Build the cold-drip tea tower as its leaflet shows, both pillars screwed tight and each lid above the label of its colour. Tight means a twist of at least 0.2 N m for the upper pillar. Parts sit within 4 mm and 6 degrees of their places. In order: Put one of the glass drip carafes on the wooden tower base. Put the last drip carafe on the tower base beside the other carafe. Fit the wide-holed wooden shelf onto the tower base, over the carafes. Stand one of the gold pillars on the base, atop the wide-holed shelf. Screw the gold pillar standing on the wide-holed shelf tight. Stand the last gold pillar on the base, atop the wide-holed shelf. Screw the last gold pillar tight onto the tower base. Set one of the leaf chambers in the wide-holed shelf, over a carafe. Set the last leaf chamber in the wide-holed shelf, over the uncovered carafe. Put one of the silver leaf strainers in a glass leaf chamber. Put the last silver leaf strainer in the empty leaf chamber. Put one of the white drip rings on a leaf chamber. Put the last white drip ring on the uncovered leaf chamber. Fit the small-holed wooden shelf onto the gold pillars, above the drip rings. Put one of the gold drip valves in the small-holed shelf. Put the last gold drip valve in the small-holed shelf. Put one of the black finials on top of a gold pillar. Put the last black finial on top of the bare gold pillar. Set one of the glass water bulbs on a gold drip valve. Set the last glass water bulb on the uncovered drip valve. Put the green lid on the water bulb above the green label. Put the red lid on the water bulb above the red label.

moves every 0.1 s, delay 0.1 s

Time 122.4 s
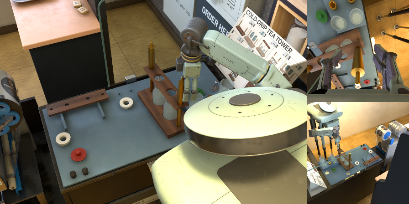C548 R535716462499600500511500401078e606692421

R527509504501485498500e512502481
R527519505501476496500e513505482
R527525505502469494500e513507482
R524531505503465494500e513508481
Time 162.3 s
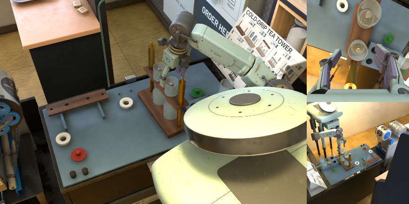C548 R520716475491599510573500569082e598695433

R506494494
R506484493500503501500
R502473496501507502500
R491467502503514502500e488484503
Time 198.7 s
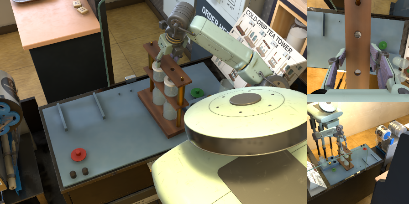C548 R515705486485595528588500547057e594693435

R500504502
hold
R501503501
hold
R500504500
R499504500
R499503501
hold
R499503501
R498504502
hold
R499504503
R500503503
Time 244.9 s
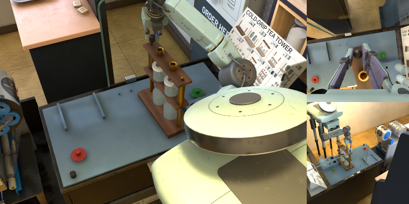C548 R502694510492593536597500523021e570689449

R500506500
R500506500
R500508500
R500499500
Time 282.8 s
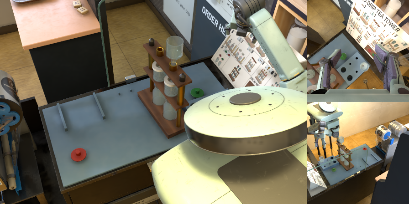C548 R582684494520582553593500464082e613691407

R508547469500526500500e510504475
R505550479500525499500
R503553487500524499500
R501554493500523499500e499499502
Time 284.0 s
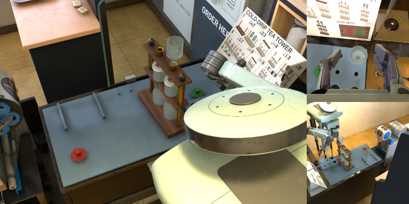C548 R586736479553580529548500412082e618695399

hold
R500502500
R501508500
R501515500500500501500
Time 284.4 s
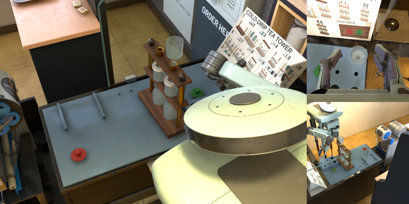C548 R586736479553580529548500412082e618696399

R501522500
R500525500
R500524500
R499519500
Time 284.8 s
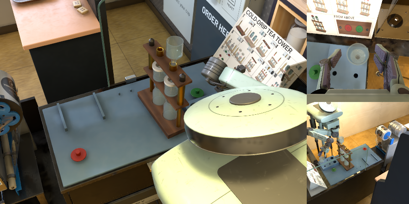C548 R586744479552580529548500412082e619699399

R500509500
R500503500
hold
hold
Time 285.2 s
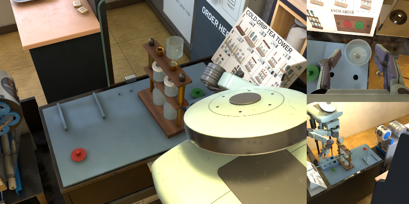C548 R586749479552580529548500412082e620701399

R500500500500500500467
hold
hold
hold
hold
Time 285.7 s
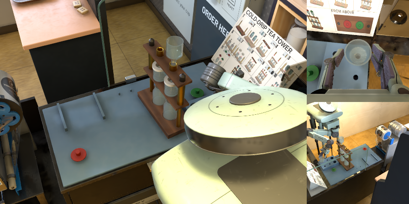C548 R586749479552580529548500412066e620701399

hold
hold
hold
R500497500
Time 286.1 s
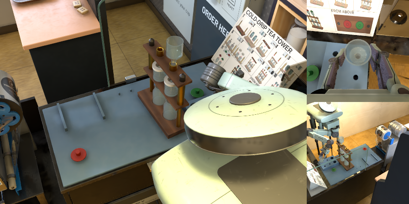C548 R586749479552580529548500412057e620701399

R500490500500500500490
R500482500
R500476500
R499471500
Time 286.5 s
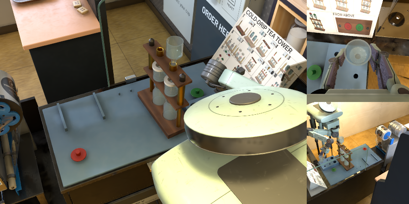C548 R586744479552580529548500412057e619700399

R496467501500499500500
R491463502500495499500
R483458505500488499500e496493505
R477453506500480500500e498498504
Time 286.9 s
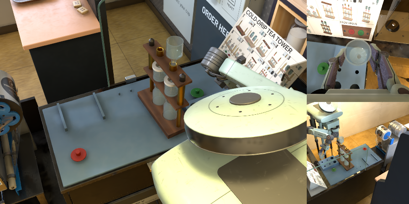C548 R583730479551580531552500415057e617694399

R473453507500473500500
R471452507500469500500
R471453507501468500500
R471454507501467500500
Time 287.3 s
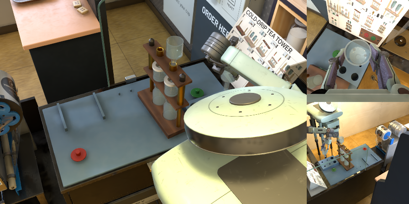C548 R572710482535580548581500441057e616693400

R471455507500468500500
R470453507500467500500
R470453507500467500500
R469453507500467500500
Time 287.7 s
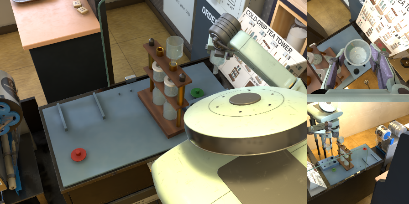C548 R560690485509581559599500485057e615692404

R469454507500468500500
R467456507501468500500e480493531
R464459507501468500500e474496539
R459464508501467500500e467497545
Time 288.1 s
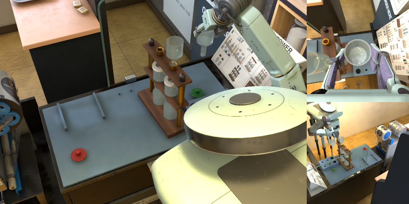C548 R546672488482581556595500531057e608689415

R454471509500467500500e463494542
R449480510500468500500
R448492510501471500500
R449503510501474501500
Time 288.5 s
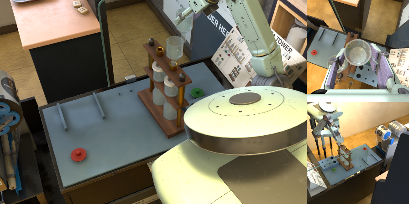C548 R527661492458581541571501571057e593686432

R457514509501482501500
R469521507500490500500
R484522503500496500500
R495518500
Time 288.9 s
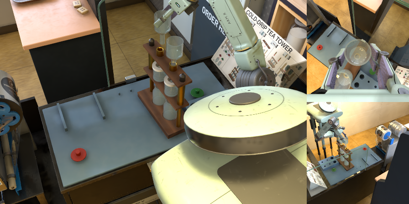C548 R511667496450581531553500585057e584689442

hold
R501502500
hold
hold
R500501500
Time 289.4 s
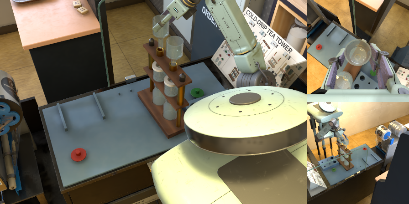C548 R511670496450581531553500585057e585692443

R500503500
R501505499
R501505499
R501504500
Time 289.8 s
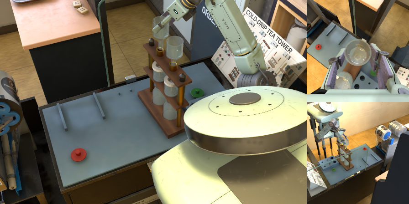C548 R511672495450581531553500585057e586693443

R500505500
R500505500
R500505500
R500505500
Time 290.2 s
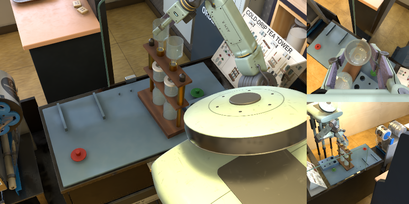C548 R511674495450581531553500585057e587695443

R500505500
R500505500
R500505500
R500505500e505501497
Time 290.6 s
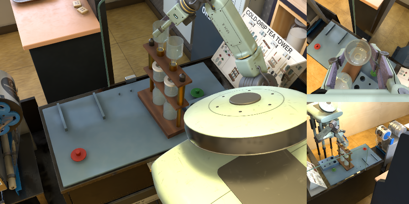C548 R511676495450581531553500585057e588697443

R500505500e507498494
R501504499e507497493
R500502500501499500500e505499496
R500502500
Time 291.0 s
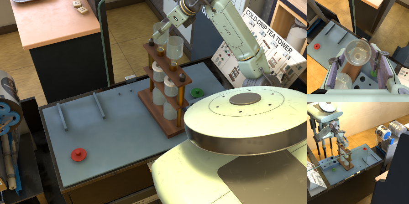C548 R511678495449580531553500585057e590696441

hold
hold
R500500500500500500500
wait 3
R500500501500500500515
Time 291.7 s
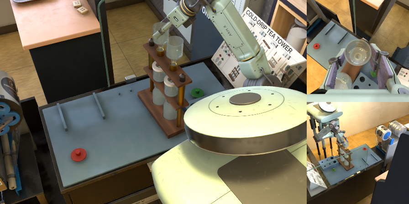C548 R511678495449580531552500585057e590696441

hold
hold
hold
hold
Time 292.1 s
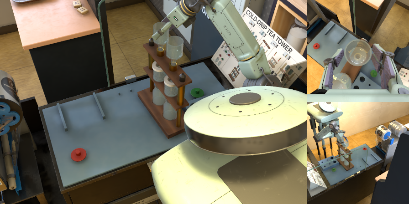C548 R511678495449580531552500585072e590696441

hold
R501498499
R505493497
R510487494
R513481492
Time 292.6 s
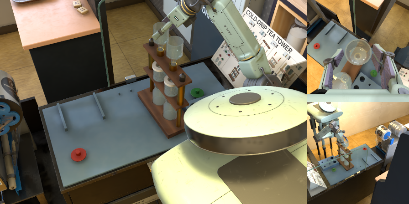C548 R512676495449580531552500585072e590696441

R514478492
R514478496
R517482501
R525491510
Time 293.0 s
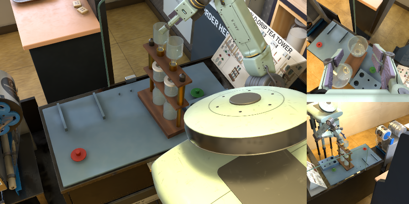C548 R517668492449580531552500585072e591691438

R532504516
R534520519e516515495
R530535517e524520489
R524546513e527529489
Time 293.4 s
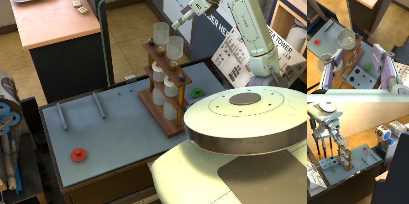C548 R529669497449580531552500585072e594692436

R519551510
R516554508
R515557508
R514556507
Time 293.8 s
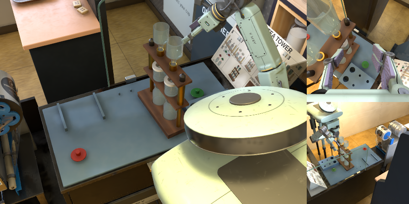C548 R538690502449580531552500585072e604707432

R514555507
R514555507
R514556507
R514555507
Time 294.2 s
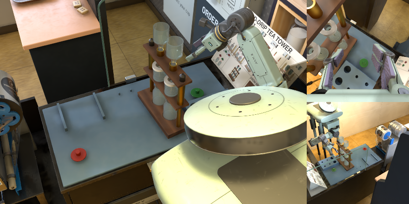C548 R544713505449580531552500585072e610724428

R514556507
R514556508
R514556507
R512555506
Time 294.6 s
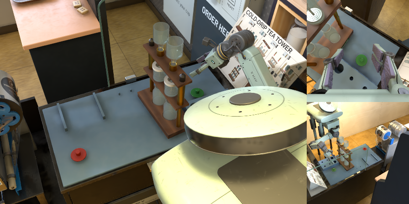C548 R550736508449580531552500586072e613740423

R510549504500501500500
R506537503
R503523501500500500500
hold
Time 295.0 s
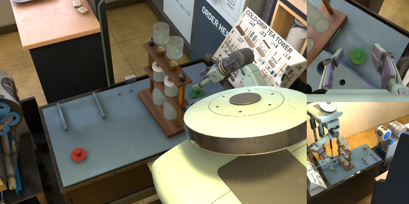C548 R554756510449580532552500585072e613753418

R500502500
hold
hold
R499506501500500500470
R498513501
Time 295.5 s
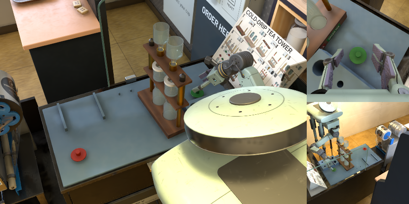C548 R554758510449580531552500585072e613754417

R498519501
R499519500
R500512500
hold
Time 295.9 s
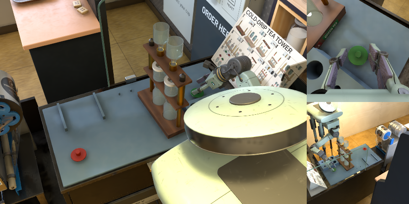C548 R553765510448580531552500585051e612758416

hold
hold
R500500500500500500468
hold
hold
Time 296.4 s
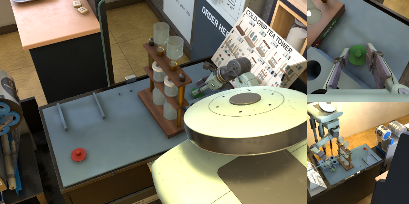C548 R553766510448580531552500585041e612759416

hold
hold
hold
hold
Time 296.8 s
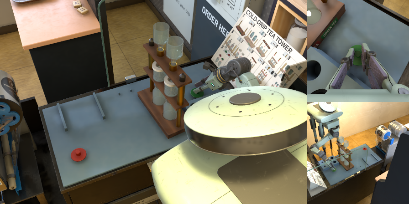C548 R553766510448580531552500585017e612759416

hold
hold
hold
R500496500
R500488500
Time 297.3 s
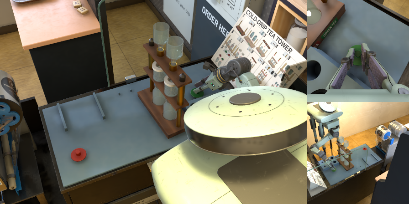C548 R553766510448580531552500585017e612759416

R499474500
R497460499
R494450498
R491445497
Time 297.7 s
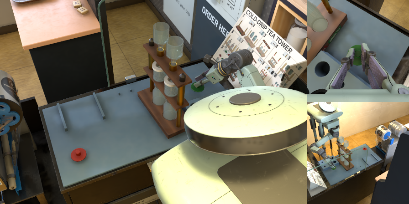C548 R552754510449580531552500585017e613753418

R489445496e496466517
R487446495
R486445495
R485445495
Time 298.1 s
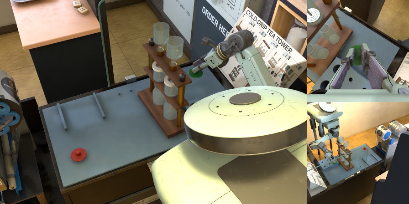C548 R548731508449580531552500585017e612739425

R485445495
R485446495
R485446495
R485445495
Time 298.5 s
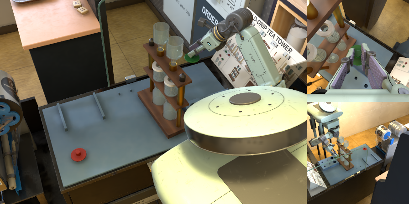C548 R542708506449580531552500585017e609722430

R486447495
R486447495500500500500
R485446494
R484447494
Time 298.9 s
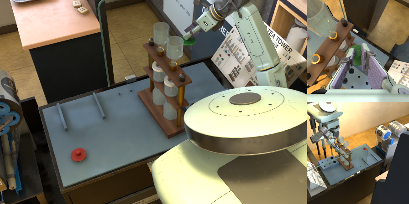C548 R536686504449580531552500585017e602705434

R482448494
R479448493
R473456491
R466468488e474476504
